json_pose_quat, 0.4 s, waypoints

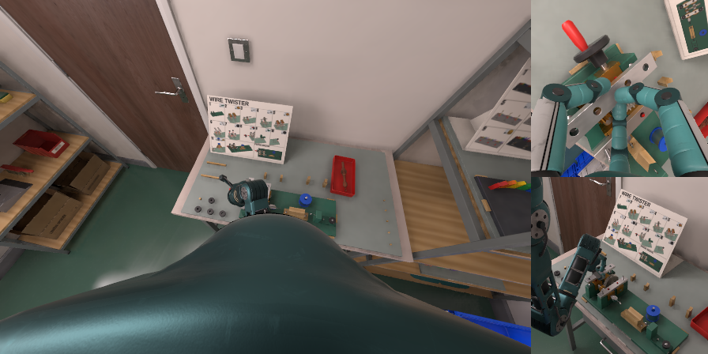R 419 101 134, 53 -7 -85, 30 -92 26, 12, tips 0 -21 152, 2 1 144, -17 10 152. Base. Camera 96 5 824, 50 3 -87, 7 -100 0
{"arm": {"position": [0.419, 0.101, 0.134], "rotation": [0.087, 0.943, 0.182, 0.263], "gripper": 0.012, "thumb": [0.000, -0.021, 0.152], "index": [0.002, 0.001, 0.144], "middle": [-0.017, 0.010, 0.152]}, "base": [0.000, 0.000, 0.000]}

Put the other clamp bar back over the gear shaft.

{"arm": {"position": [0.418, 0.101, 0.130], "gripper": 0.000, "thumb": [0.000, -0.006, 0.145], "index": [0.003, 0.001, 0.145], "middle": [-0.001, -0.001, 0.143]}}
